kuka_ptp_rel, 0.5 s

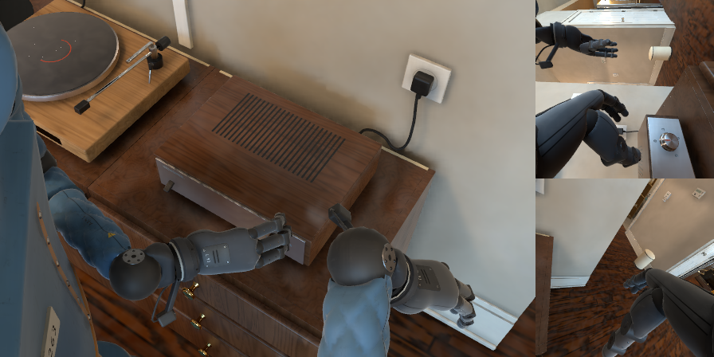R joints 71 15 -71 93 -152 87 -112, 605 -19 219, 0 0 -100, 100 0 0, 96, tips 17 -13 122, 29 106 124, 6 107 125, -18 107 121. L joints 2 20 -53 122 -69 -76 25, 426 172 152, 54 65 -54, -84 39 -37, 61, tips 17 -9 124, 27 -86 125, 6 -86 125, -16 -85 121. Torso joints 255. Camera 343 -323 965, 12 60 -79, 98 -19 0

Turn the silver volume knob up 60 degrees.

L: PTP_REL {A1 -0.15, A2 -1.06, A3 -7.92, A4 -18.23, A5 -18.03, A6 -1.50, A7 12.81}
L: GRIP(53.8)
L: SET_thumb({thumb_x -0.2, thumb_y -0.6, thumb_z 0.2})
L: SET_index({index_x -0.6, index_y 1.0, index_z -0.2})
L: SET_middle({middle_x 0.0, middle_y 1.1, middle_z 0.0})
